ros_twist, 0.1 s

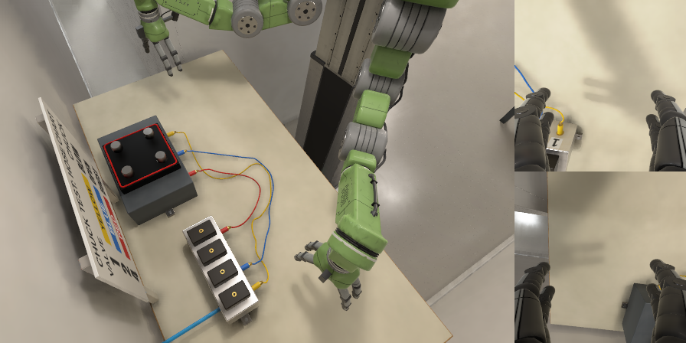R 377 -415 187, 0 0 -100, 0 100 0, 126, tips 18 -74 147, 18 74 147, -18 74 147, -18 -74 147. L 467 434 150, 0 1 -100, -3 100 1, 126, tips 19 75 147, 18 -74 147, -18 -74 147, -18 74 147. Base. Camera 700 440 895, -34 -38 -86, -76 65 1

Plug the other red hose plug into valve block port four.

finished: true
